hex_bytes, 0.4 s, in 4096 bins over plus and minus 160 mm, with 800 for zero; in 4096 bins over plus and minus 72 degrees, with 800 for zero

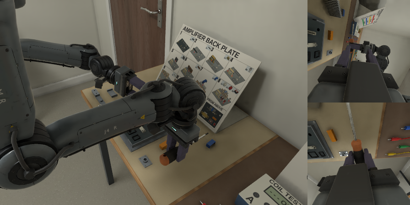R 67 534 423, -7 100 -4, 62 1 -78, 33. L -28 458 599, 78 21 -60, 17 -98 -13, 50. Base. Camera 630, 0 63 78, 100 0 0

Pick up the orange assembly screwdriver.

86D76676E8337E9996BC580080080080080080076A800800800
